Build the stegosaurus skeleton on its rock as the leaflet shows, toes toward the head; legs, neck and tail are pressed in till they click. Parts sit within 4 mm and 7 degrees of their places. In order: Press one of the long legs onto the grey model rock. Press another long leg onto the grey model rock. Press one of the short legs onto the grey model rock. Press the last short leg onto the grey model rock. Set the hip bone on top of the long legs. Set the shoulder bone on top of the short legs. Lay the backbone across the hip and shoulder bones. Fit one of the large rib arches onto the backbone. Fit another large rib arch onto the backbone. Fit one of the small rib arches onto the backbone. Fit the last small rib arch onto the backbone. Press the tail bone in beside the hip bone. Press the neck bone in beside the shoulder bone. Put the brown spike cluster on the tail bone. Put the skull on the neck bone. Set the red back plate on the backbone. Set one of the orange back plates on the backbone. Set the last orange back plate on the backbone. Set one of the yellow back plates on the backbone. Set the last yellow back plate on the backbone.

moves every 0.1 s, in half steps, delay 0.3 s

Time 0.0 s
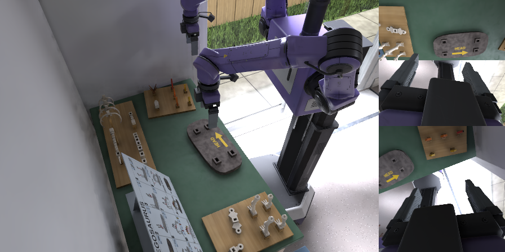C547 R497678539501600500480500598094e572590522 L509675427500600502480498598094e585595399

hold
L503502497500502500500
L507504493500506500495
L516512482500514500500
L523518469500524500496
L533526456500534500500
L540532447500540500495
L546536441500544500500
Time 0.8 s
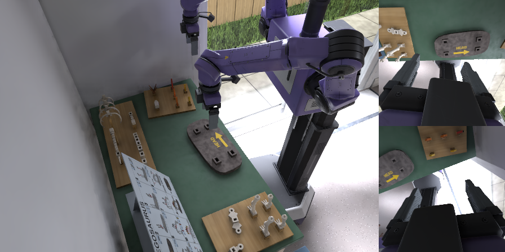C547 R497678539501600500480500598094e572590522 L511676425500600502486498599085e587596396

L547540437500546500495e542536428
L547540437500548500500
L547540437500548500495
L547538437499548499500
L549538435499548499496
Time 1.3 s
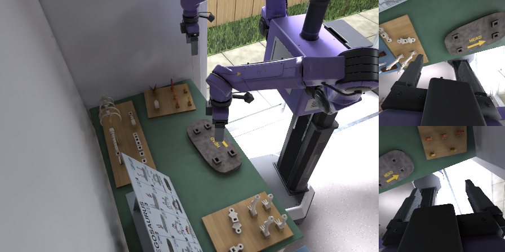C547 R497678539501600500480500598094e572590522 L520683413501600502516498599075e594602383

L550538437499548499500e553560434
L550538437499548499495e556582425
L550538437500548500500e559608420
L550540437500548500495e561632423
L550540437500548500500e563654430
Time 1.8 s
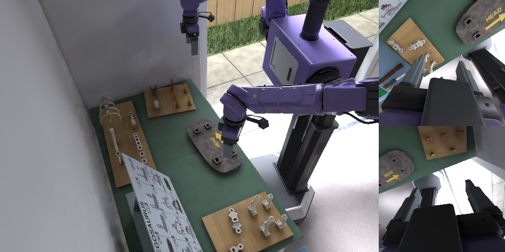C547 R497678539501600500480500598094e572590522 L530691400501600501548498588061e605613369

L550542437499548499495e561674442
L549540438497548500500
L547540437497548500496e551696483
L546540438497546500500
L546540438499544499500e548636517
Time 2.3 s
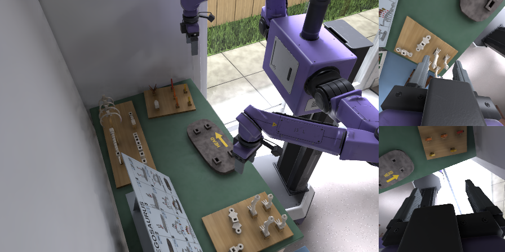C547 R497678538501600500480500598094e572590522 L541699387502600502575498566051e618644355

L541540445497538497500e548590520
L534542455497530497500e541554519
L526542469497520497500e532532513
L514538480499512499503
L506532492e513504504
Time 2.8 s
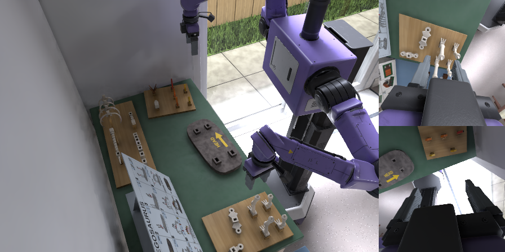C547 R497678538501600500480500598094e572590522 L548706376501600501590498543047e626670357

L501522496499502501495
L501514499
L500506500
hold
hold
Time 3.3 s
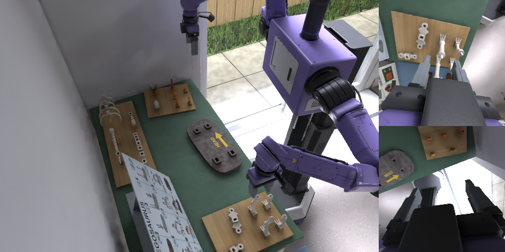C547 R497678538501600500480500598094e572590522 L551713373502600500593499536045e631675359

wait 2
L500504500500500500503
L500510500500500500495
L500520500
L500528500500500500493
L501536499
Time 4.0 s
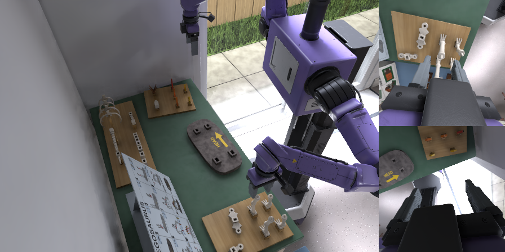C547 R497678538501600500480500598094e572590522 L551714373501600500593499536048e631675359

L501542499
L500544500
L500542500
L499538499
L500532500500500500500
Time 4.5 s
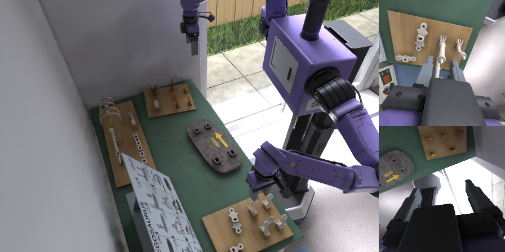C547 R497678538501600500480500598094e572590522 L551720373502600500593499536037e632678360

L500524500
L500516500
hold
L500504500
hold
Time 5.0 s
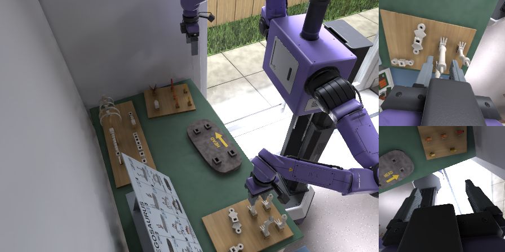C547 R497678538501600500480500598094e572590522 L550727373502600500593498536037e632680361

hold
hold
L500500500500500500463
hold
hold
hold
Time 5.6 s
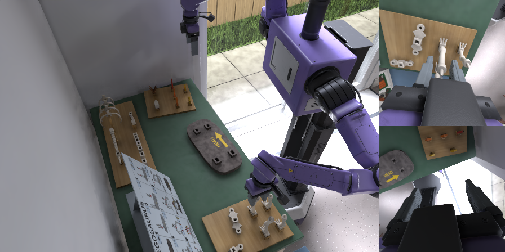C547 R497678538501600500480500598094e572590522 L550728373502600500593498536037e632680361

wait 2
L500496500
L500494500
L500486500
L500480500
L500468500
L500460503
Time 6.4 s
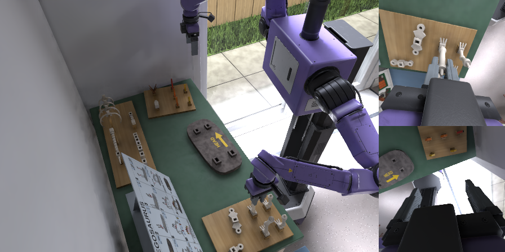C547 R497678538501600500480500598094e572590522 L550728373502600500593498537017e632680361

L499452504
L496450510
L490454524500498500500
L480462539
L470474558500496500500
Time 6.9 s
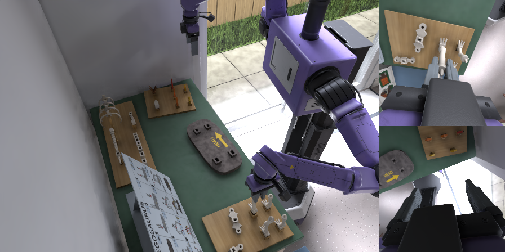C547 R497678538501600500480500598094e572590522 L550721373501600500593499537017e632677360

L461486572
L456494583500496500500
L454496587500496500500e414368492
L453498589501494501500
L454500590
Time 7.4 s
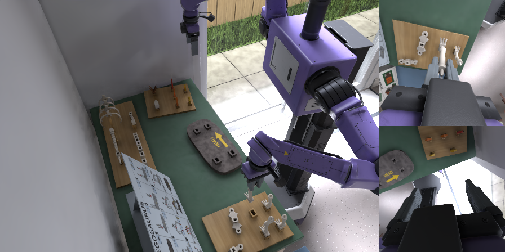C547 R497678538501600500480500598094e572590522 L546714381502600499592498538017e625664356

L454500593503494500500
L454500593
L454500593501496501500
L454500593503496503500
L454500593503496503500
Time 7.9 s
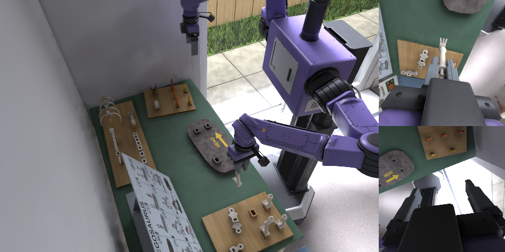C547 R497678538501600500480500598094e572591522 L536714400503600499591498542017e601635358

L456500592501494501500
L456502589
L458506583501496501500e419480552
L464512572
L474518559
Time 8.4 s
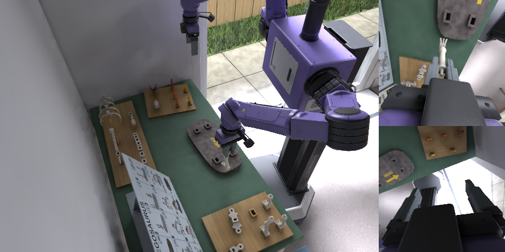C547 R497678538501600500480500598094e572591522 L528714417502600499590498544017e586626367

L483522542501498501500
L490524530
L494520520
L497514511
L497508506
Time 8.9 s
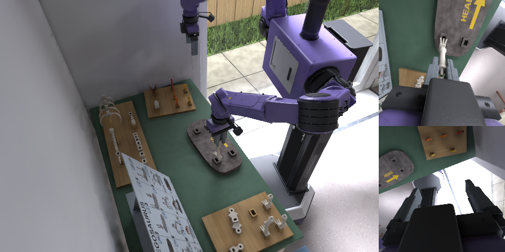C547 R497678539501600500480500598094e572590522 L521717431502600500589498546017e571623377

L500504503
hold
hold
L500502500
L499504501
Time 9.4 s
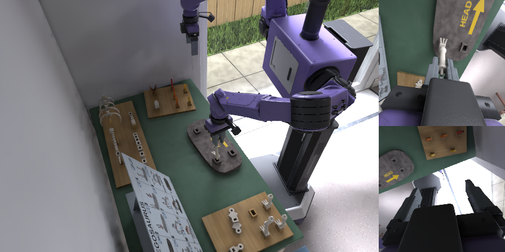C547 R497678538501600500480500598094e572590522 L521719433502600500589499546017e569624378

L499510501
L500514503
L500516503
L501514501
L500514500
L500514500
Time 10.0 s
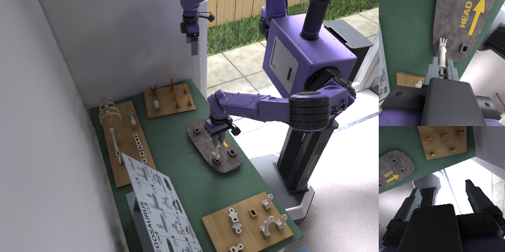C547 R497678539501600500480500598094e572590522 L521721433502600500589498546017e568624379

L500514500
L500514500
L500512500
L500510500e497512497
L501510501
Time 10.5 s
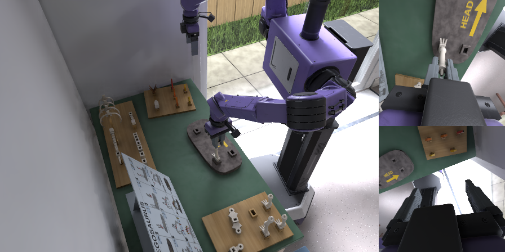C547 R497678538501600500480500598094e572590522 L521724434502600500589499546017e567625379

L500508500
L500508500
hold
L501508501
hold
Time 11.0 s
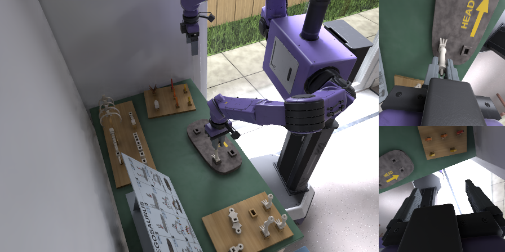C547 R497678538501600500480500598094e572590522 L521726433502600500589499546017e566627379

hold
L501506501
L501502501
L501498501
L501494501
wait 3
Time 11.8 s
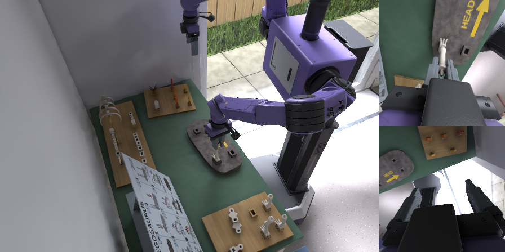C547 R497678538501600500480500598094e572590522 L521726433501600500589499546017e567627379

L500494503500500500515
L500496503500500500519
L501500501
L500506500
hold
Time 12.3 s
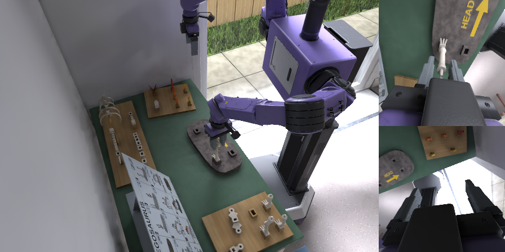C547 R497678539501600500480500598094e572590522 L521725434501600500589499546036e567626379

hold
hold
hold
L501492499
L501486499
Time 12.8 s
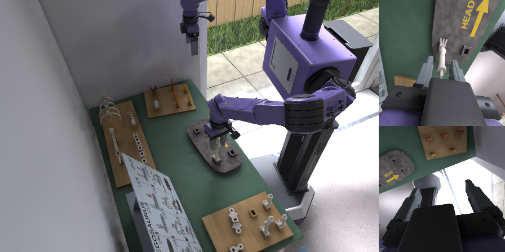C547 R497678538501600500480500598094e572590522 L520726434502600500589499546036e566627379

L500470500
L500458500
L501444499
L504438493e531480486
L511444477501502499500
